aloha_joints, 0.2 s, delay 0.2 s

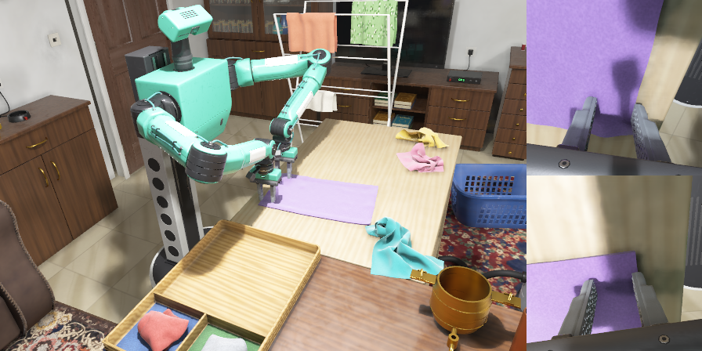R joints 90 29 -113 123 -103 71 1, 418 -80 803, 0 0 -100, -100 -9 0, 38. L joints 96 29 -120 126 78 -65 13, 403 99 804, 0 1 -100, -100 -9 0, 37. Torso joints 586. Base. Camera 1065 -1219 1668, -43 75 -51, 88 46 -7
[1.679, 0.512, -2.099, 2.200, 1.356, -1.139, 0.229, 0.34, 1.572, 0.506, -1.973, 2.141, -1.803, 1.236, 0.014, 0.34, 0.586, 0.000, 0.000, 0.000]

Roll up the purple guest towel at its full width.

[1.674, 0.511, -2.102, 2.199, 1.349, -1.137, 0.230, 0.34, 1.568, 0.508, -1.976, 2.141, -1.811, 1.233, 0.015, 0.34, 0.586, 0.000, 0.000, 0.000]
